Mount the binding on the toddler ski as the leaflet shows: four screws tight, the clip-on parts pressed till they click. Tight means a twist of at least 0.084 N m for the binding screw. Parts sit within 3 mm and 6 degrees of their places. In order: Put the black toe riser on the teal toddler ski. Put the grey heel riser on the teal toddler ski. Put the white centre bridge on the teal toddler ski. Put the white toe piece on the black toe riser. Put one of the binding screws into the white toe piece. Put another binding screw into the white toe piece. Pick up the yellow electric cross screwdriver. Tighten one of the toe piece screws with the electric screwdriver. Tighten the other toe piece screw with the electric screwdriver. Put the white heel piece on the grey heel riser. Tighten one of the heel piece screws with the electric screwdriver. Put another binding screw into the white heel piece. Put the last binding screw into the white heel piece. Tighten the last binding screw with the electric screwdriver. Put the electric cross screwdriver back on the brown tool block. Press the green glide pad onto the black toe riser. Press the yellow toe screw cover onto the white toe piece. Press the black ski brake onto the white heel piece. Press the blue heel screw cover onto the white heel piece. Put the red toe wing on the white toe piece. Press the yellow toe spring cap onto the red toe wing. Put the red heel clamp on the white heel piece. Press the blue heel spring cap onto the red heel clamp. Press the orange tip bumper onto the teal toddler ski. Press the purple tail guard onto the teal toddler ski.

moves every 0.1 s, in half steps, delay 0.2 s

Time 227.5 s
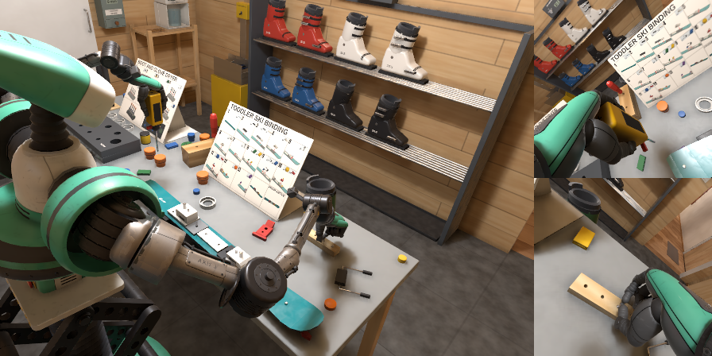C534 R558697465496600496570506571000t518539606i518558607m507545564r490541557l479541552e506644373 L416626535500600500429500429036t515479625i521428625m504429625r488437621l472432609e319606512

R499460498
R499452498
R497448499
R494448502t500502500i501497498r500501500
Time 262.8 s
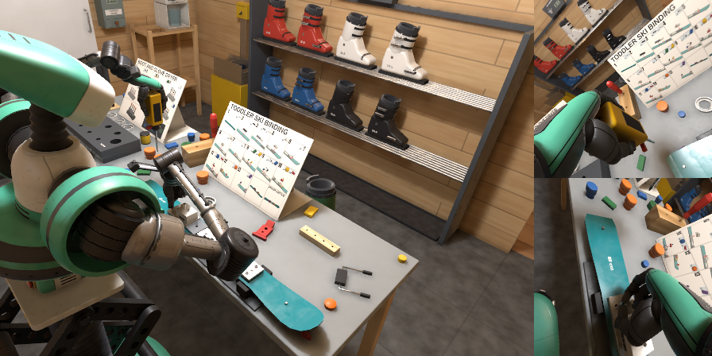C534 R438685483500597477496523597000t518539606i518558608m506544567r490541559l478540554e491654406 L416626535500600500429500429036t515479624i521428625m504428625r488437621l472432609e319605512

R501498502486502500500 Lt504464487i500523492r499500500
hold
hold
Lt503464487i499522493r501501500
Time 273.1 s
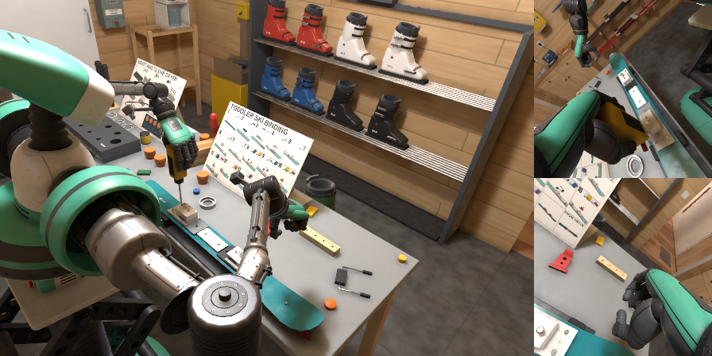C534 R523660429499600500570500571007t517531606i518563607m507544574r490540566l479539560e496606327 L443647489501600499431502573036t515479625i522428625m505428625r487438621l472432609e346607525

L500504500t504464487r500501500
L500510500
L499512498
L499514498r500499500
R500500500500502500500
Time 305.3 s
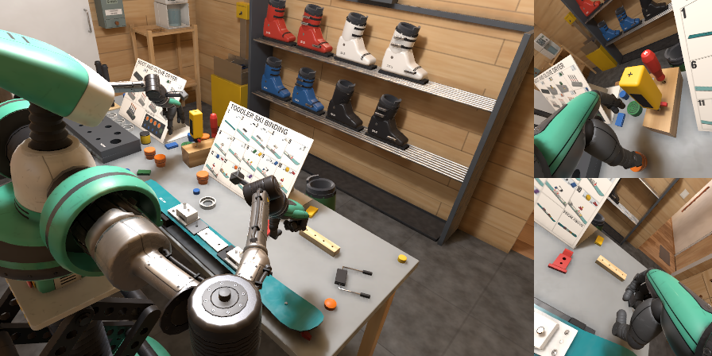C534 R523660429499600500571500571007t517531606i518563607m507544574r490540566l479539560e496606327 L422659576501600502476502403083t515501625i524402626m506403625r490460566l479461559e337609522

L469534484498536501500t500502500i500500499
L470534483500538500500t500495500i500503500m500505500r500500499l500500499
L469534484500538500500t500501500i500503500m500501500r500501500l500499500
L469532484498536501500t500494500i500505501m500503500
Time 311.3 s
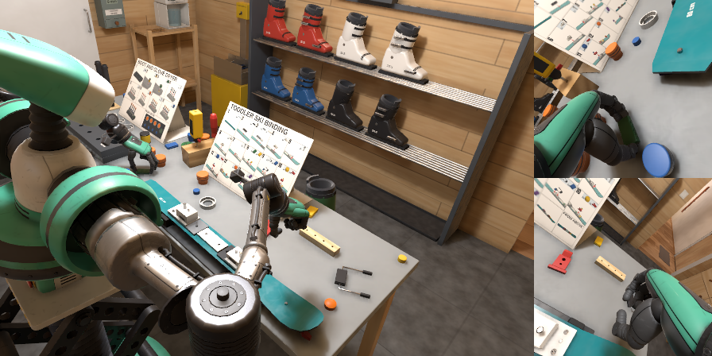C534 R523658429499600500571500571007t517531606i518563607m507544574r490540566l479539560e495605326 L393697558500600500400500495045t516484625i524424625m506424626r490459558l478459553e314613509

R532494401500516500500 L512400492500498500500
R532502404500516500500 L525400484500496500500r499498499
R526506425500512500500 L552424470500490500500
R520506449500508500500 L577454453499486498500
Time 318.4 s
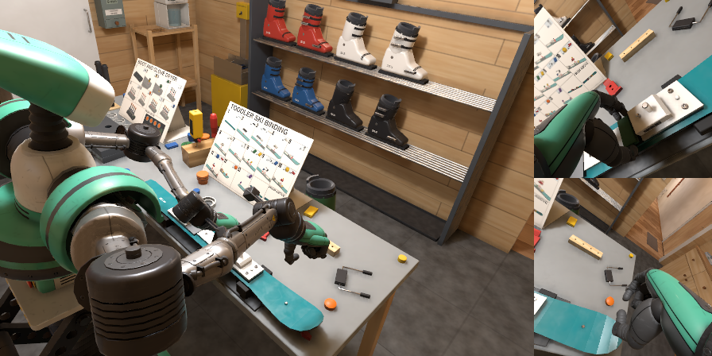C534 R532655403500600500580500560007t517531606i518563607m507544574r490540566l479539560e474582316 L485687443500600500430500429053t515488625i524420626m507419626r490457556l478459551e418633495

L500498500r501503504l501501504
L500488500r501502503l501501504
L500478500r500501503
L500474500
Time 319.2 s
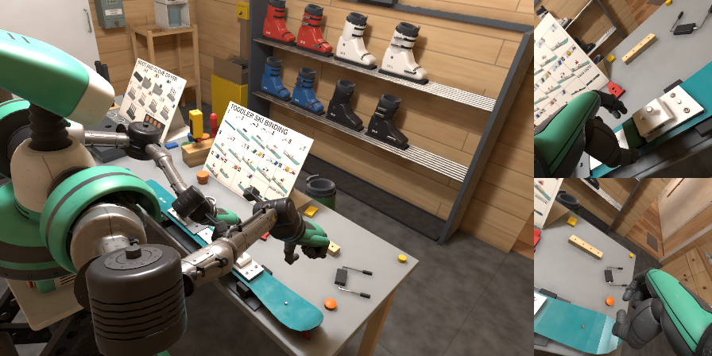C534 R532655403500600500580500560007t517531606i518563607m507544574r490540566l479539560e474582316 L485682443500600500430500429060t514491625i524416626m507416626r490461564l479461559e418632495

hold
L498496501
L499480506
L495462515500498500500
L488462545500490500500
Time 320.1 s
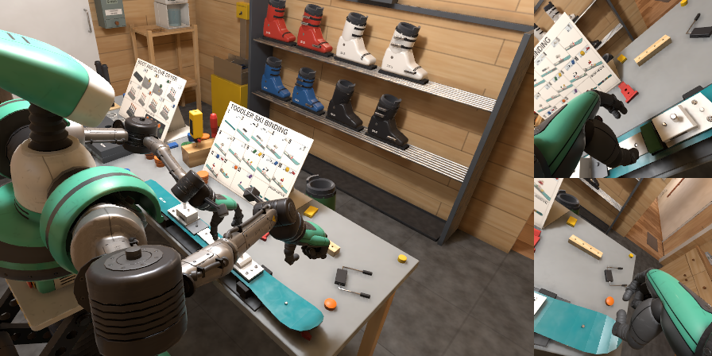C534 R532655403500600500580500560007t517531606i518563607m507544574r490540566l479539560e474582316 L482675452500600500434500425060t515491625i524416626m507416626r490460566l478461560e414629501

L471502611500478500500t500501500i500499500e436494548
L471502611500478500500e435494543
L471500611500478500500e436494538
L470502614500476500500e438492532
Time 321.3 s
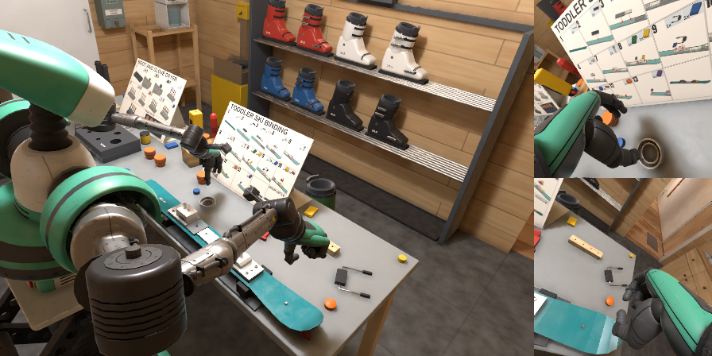C534 R532655403500600500580500560007t517531606i518563607m507544574r490540566l479539560e474582316 L464675521501600500477500403063t515492625i524414626m507414626r490460566l478461560e377625523

L498500508
L500500500
hold
B500500499
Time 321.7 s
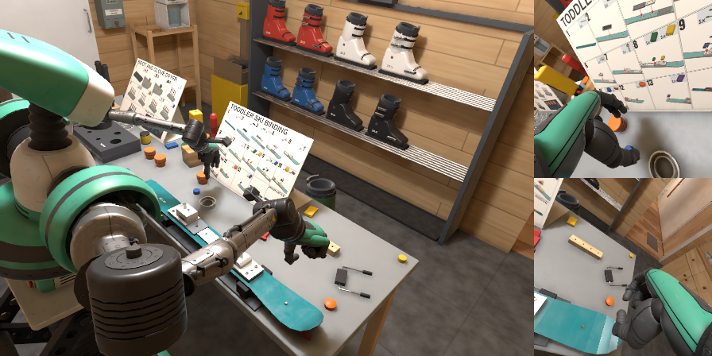C534 R532655403500600500580500560007t517531606i518563607m507544574r490540566l479539560e474582316 L463675528501600500481500402063t515492625i524414626m507414626r490460566l478461560e375624524

B501497491
B502491476
B503485459
B503480446
B504476436
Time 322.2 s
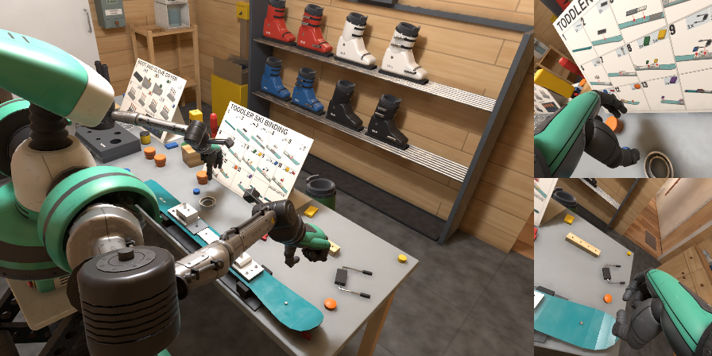C534 R532655398500600500582500557007t517531606i518563607m507544574r490540566l479539560e473582313 L467676526501600499478500403063t515492625i524414626m507414626r490460566l478461560e380624524

B504474431
B504474430
B503476436
B503480446
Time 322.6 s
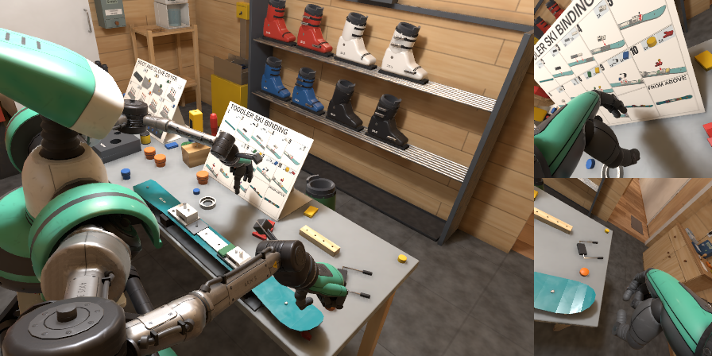C534 R537656368500600500591500542007t517531606i518563607m507544574r490540566l479539560e463581295 L495675504501600500461500408063t515492625i524414626m507414626r490460566l478461560e408624518

B502486460
B502492477
hold
hold
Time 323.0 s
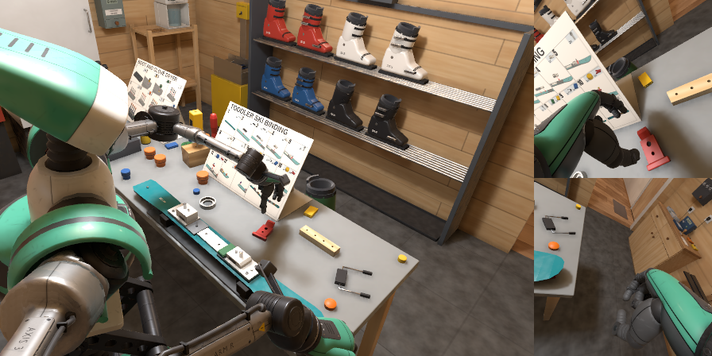C534 R536656340500600501596500527007t517531606i518563607m507544574r490540566l479539560e451581280 L516675481500600500447500415063t515492625i524414626m507414626r490460566l478461560e432624510

hold
hold
hold
hold
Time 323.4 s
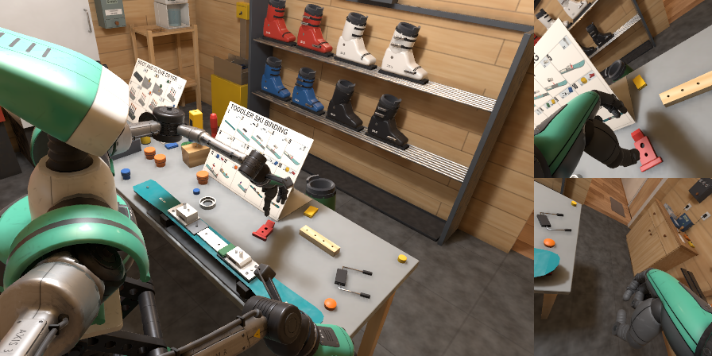C534 R535655338500600500597500526007t517531606i518563607m507544574r490540566l479539560e449581279 L518676480501600500446500416063t515492625i524414626m507414626r490460566l478461560e434624509

hold
hold
L510492505
L528490511
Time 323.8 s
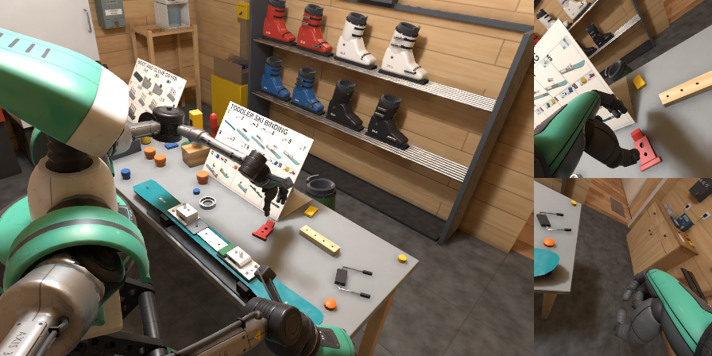C534 R535655338500600500597500526007t517531606i518563607m507544574r490540566l479539560e450581279 L518675480501600500446500416063t515492625i524414626m507414626r490460566l478461560e434624509

L556504521
L581526534
L594540540
L598540542502500499500e558504449
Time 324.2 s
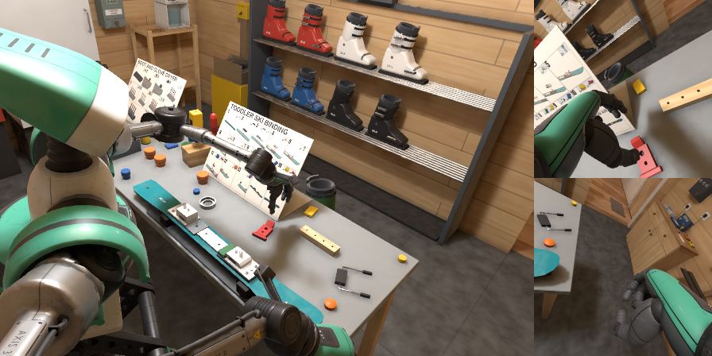C534 R535655338500600500597500526007t517531606i518563607m507544574r490540566l479539560e450581279 L524675482500600499446500416063t515492625i524414626m507414626r490460566l478461560e437624507

L601532540
L598520539
L575508543502500499500
L545502552
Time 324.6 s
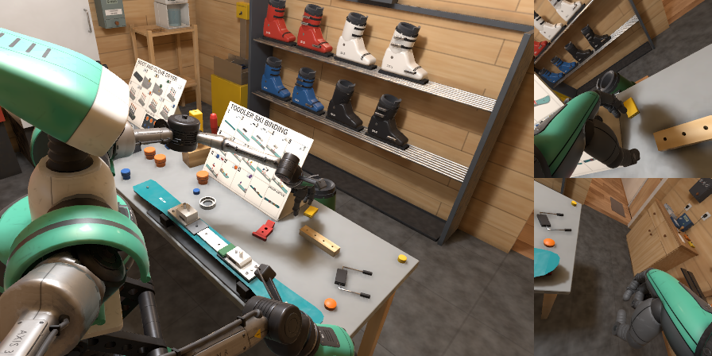C534 R535655338500600500597500526007t517531606i518563607m507544574r490540566l479539560e450581279 L544683491499600499446499416063t515492625i524414626m507414626r490460566l478461560e450625496

L507522564
L484548567
L480556551
L490542525
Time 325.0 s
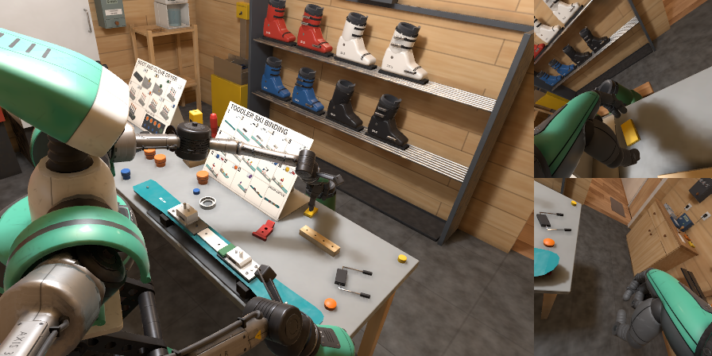C534 R535655338500600500597500526007t517531606i518563607m507544574r490540566l479539560e450581279 L555686501499600499446499416063t515492625i524414626m507414626r490460566l478461560e456626487

L497524507
hold
hold
hold
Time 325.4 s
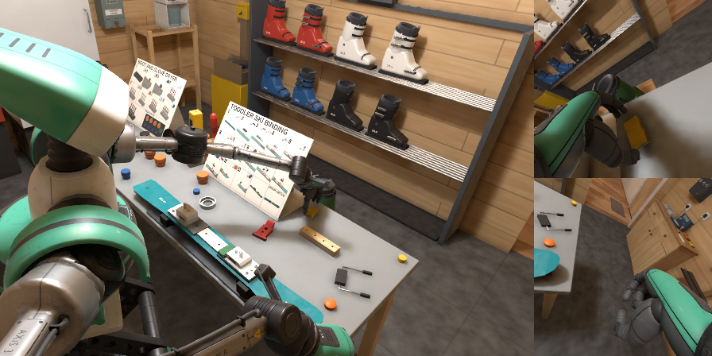C534 R535655338500600500597500526007t517531606i518563607m507544574r490540566l479539560e450582279 L552695508500600500446500416063t515492625i524414626m507414626r490460566l478461560e454630488

hold
L502500496
L506500494
L504504495
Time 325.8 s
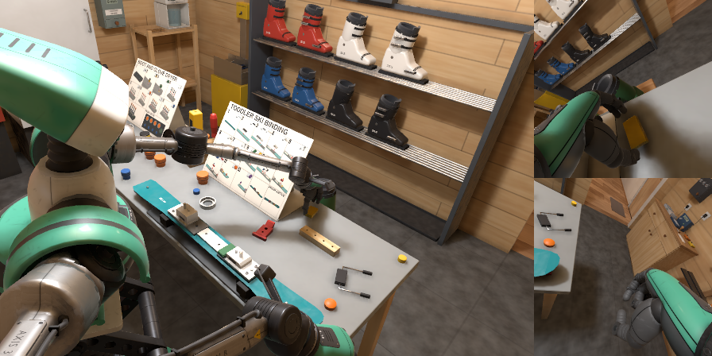C534 R535655338500600500597500526007t517531606i518563607m507544574r490540566l479539560e450581279 L552695508500600500446500416063t515492625i524414626m507414626r490460566l478461560e454630488

L502508499
L500510500
L500510500
L498510501
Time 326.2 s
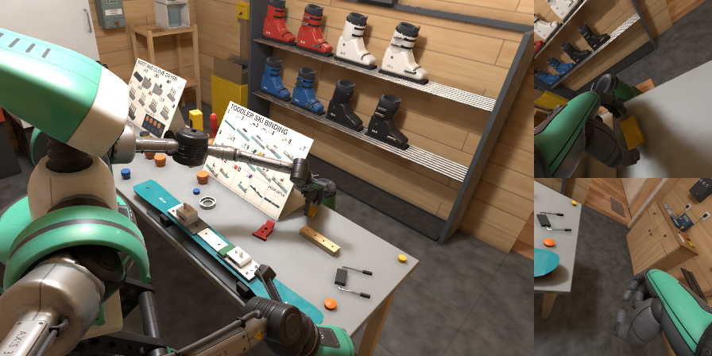C534 R535655338500600500597500526007t517531606i518563607m507544574r490540566l479539560e450582279 L553696507500600500446500416063t515492625i524414626m507414626r490460566l478461560e455630486

L500510500
L500508500
L499506498
L500504500
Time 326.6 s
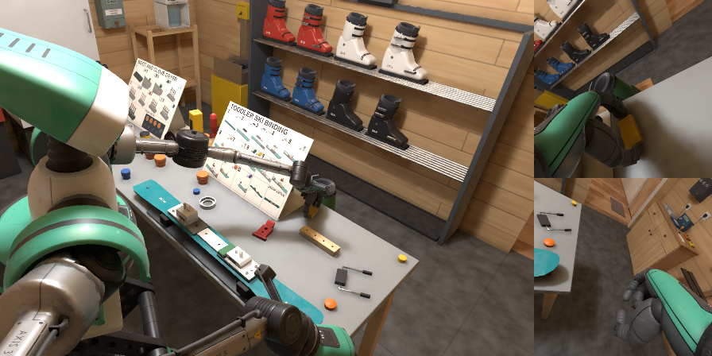C534 R535655338500600500597500526007t517531606i518563607m507544574r490540566l479539560e450582279 L553698507500600500446500416063t515492625i524414626m507414626r490460566l478461560e455631485

L500504500
L500506500
L500506500
L500500500m500499500
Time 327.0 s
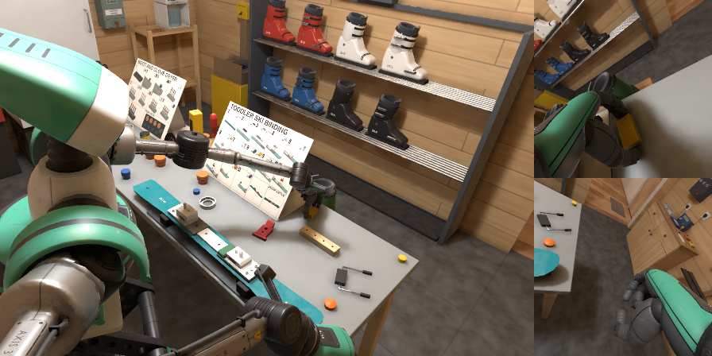C534 R535655338500600500597500526007t517531606i518563607m507544574r490540566l479539560e450582279 L553699507500600500446500416063t515492625i524414626m507414626r490460566l478461560e456632485

hold
L500500500
hold
hold
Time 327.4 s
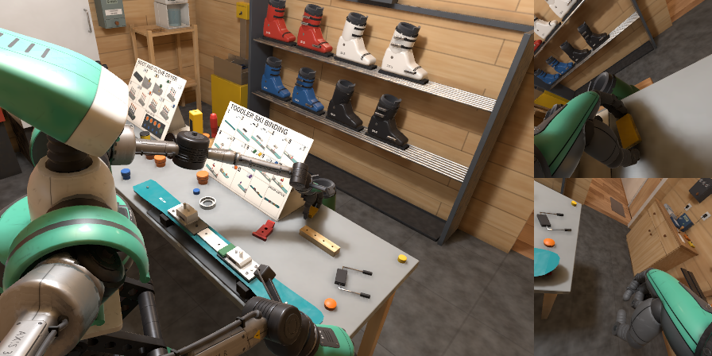C534 R535655338500600500597500526007t517531606i518563607m507544574r490540566l479539560e450582279 L553699507500600500446500416064t515492625i524414626m506414626r490460566l478461560e456632485

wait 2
L499498498
Lt500498500i500502500m500503500
L498498501t500492500i500507500m500509500
Lt500488500i500511500m500512500
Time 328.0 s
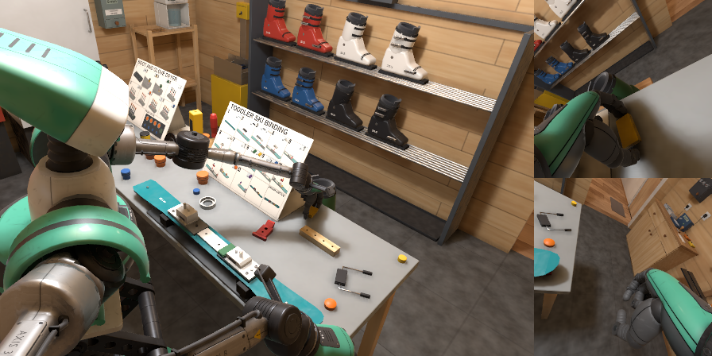C534 R535655338500600500597500526007t517531606i518563607m507544574r490540566l479539560e450582279 L553699507500600500446500416064t515492625i524414626m506414626r490460566l478461560e456632485

Lt500489500i500512500m500511500
Lt500502500i500502500m500500499
Lt500493499i499502499m500503498l501500499
Lt501484498i499505499m500506498r500500497l501500497
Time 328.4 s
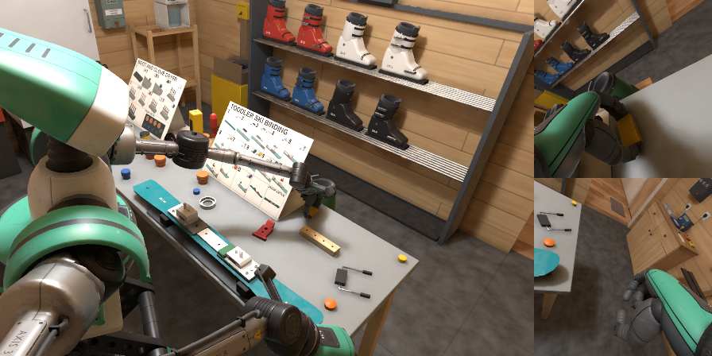C534 R535655338500600500597500526007t517531606i518563607m507544574r490540566l479539560e450582279 L553699507500600500446500416049t515487625i524423626m507423626r490460566l478461560e455632485

Lt501478496i499508498m499509498
Lr500500497l501500497
Lt501479496i499511498m499512497r500500497l501500497
hold
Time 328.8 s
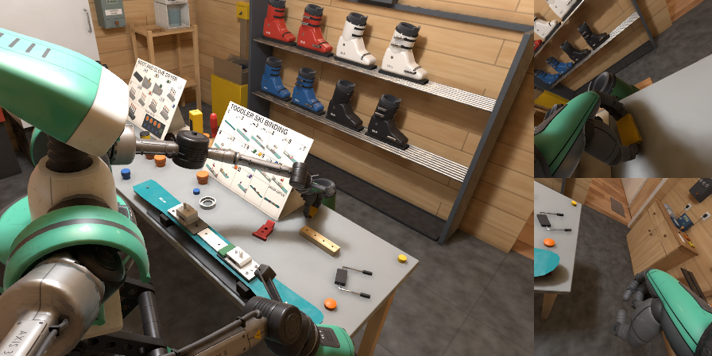C534 R535655338500600500597500526007t517531606i518563607m507544574r490540566l479539560e450582279 L553699507500600500446500416047t515484624i524422625m506423625r490460563l479461557e455632485

Lr500500497l500500498
Lr500499497l500500498
L500496500
L500484500
L500466500m500511498r499499498l500499499
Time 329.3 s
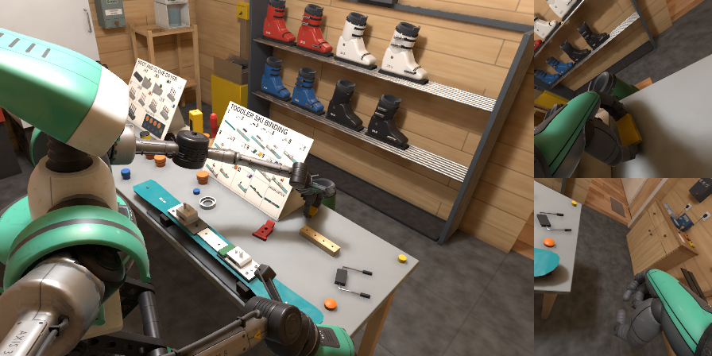C534 R535655338500600500597500526007t517531606i518563607m507544574r490540566l479539560e450582279 L553699507500600500446500416047t515484624i523423625m506423625r490460559l479461554e455632485

L500440500
L501420497
L499410479500502500500r500499499l500499499
L495414456500504500500
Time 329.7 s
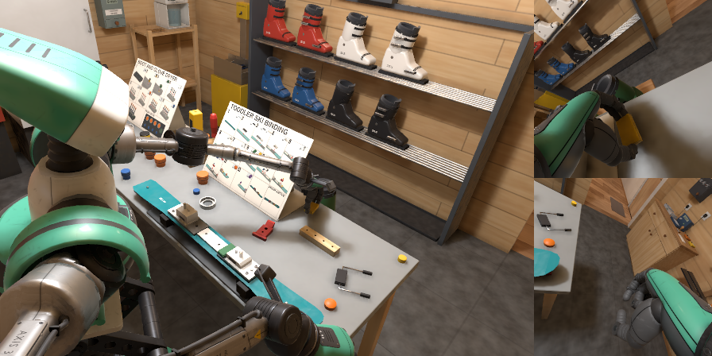C534 R535655338500600500597500526007t517531606i518563607m507544574r490540566l479539560e450582279 L553692507500600500446500416047t515484624i523423625m506423625r490459557l479460552e455629488

L491444425501508502500e494478513
L486474403500510500500e499490506
L478494391498512501500e497502502
L470498393498510501500e497506502
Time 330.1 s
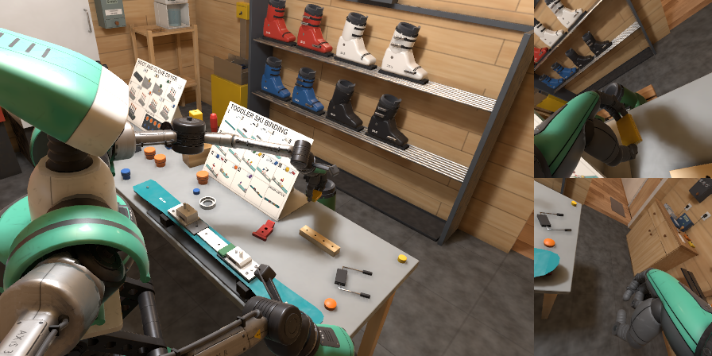C534 R535655338500600500597500526007t517531606i518563607m507544574r490540566l479539560e450581279 L552676498501600501443501418047t515484624i523423625m506423625r490458556l478459551e453624492

L455502399498508501500e494508506
L443502403498508501500
L435500409
L430502412498504501500
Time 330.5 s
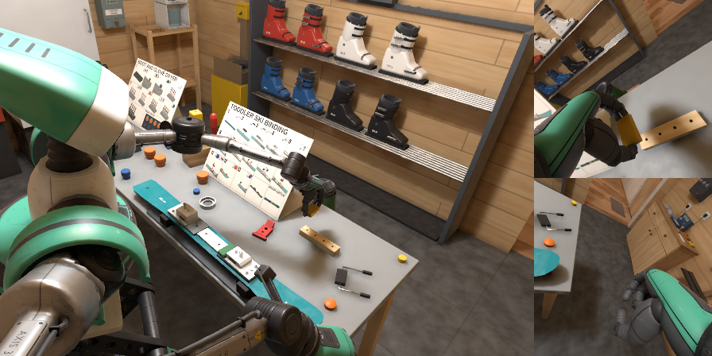C534 R535656338500600500597500526007t517531606i518563607m507544574r490540566l479539560e450582279 L545675476501600500438501422047t515484624i523423625m506423625r490458556l478459551e452625493

L429502415498506501500e495510503
L426502414499506503500e499508498
L426500414499504503500e505510492
L427502411498504501500e509514485
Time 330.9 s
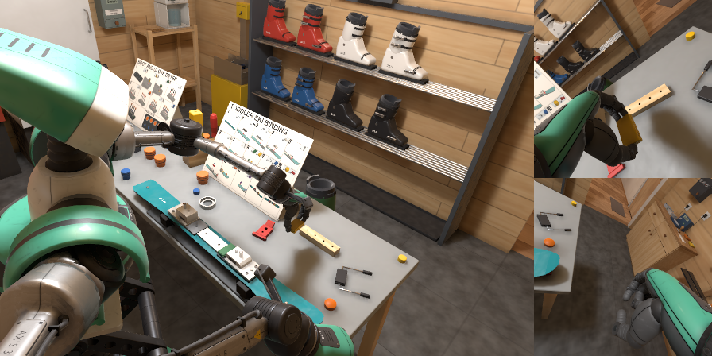C534 R535655338500600500597500526007t517531606i518563607m507544574r490540566l479539560e450581279 L531675458501600500434501425047t515484624i523423625m506423625r490458556l478459551e450627495

L428502413498504501500e512516478
L429502415499506503500e516516473
L431506418499506503500e520504471
L439516427e525484472
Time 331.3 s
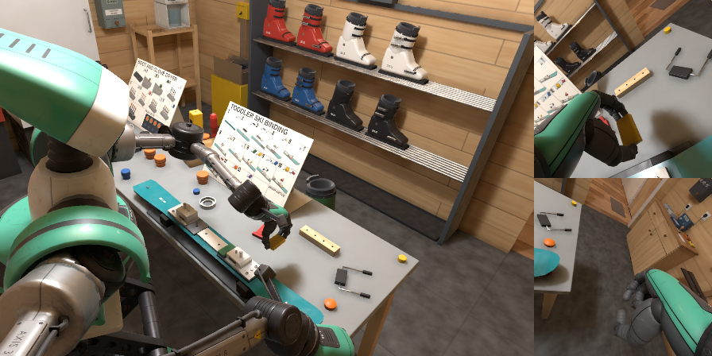C534 R535655338500600500597500526007t517531606i518563607m507544574r490540566l479539560e450582279 L516675440501600500432501427047t515484624i523423625m506423625r490458556l478459551e451630492

L462524455498502501500e521474482
L483532480e511490491
L494522494
hold
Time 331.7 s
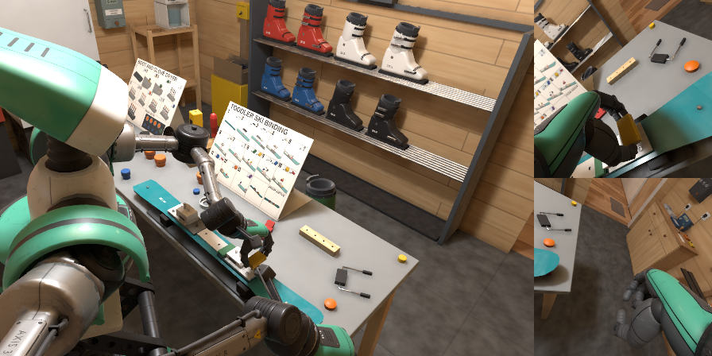C534 R535655338500600500597500526007t517531606i518563607m507544574r490540566l479539560e450581279 L504678426501600500430500429047t515484624i523423625m506423625r490458556l478459551e455628487

L500500500
hold
hold
L497500502500502500500
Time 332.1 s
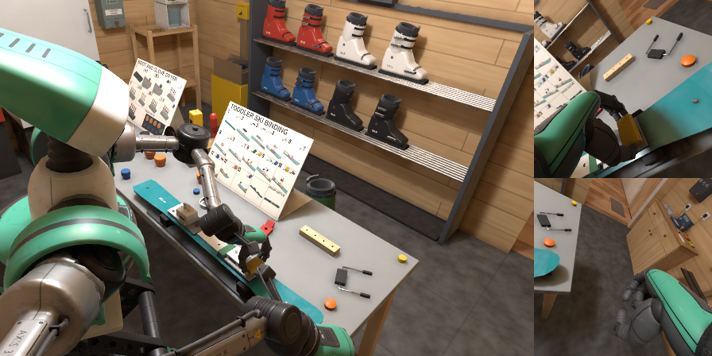C534 R535655338500600500597500526007t517531606i518563607m507544574r490540566l479539560e450582279 L503681425500600499430500429047t515484624i523423625m506423625r490458556l478459551e456628487

L493500504
L493504504500502500500
L497508502
L500512500
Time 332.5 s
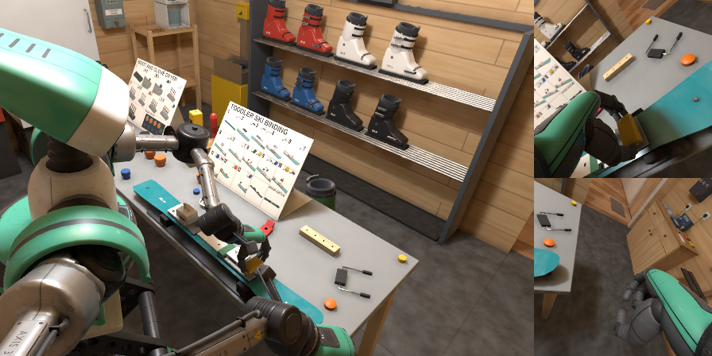C534 R535655338500600500597500526007t517531606i518563607m507544574r490540566l479539560e450582279 L503681426500600499429500429047t515484624i523423625m506423625r490458556l478459551e455628488

L500512500
L500510500
L498508501
L498508501
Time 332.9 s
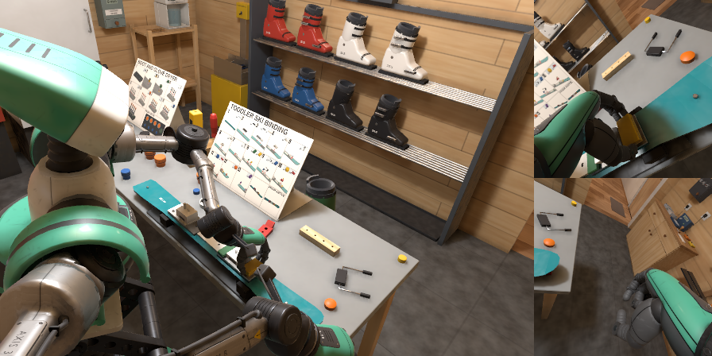C534 R535655338500600500597500526007t517531606i518563607m507544574r490540566l479539560e450582279 L502684426500600499429499430047t515484624i523423625m506423625r490458556l478459551e455629488

L500508500
L500506500t500479496m500512497r500499499l500499500
L500506500
L500508500
